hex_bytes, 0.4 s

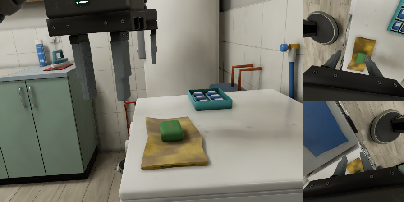R -65 73 314, 1 100 0, -94 0 33, 40. L -41 75 644, 0 100 0, 100 0 1, 72. Camera 266, -2 28 96, 100 7 0

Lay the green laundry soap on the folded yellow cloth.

done
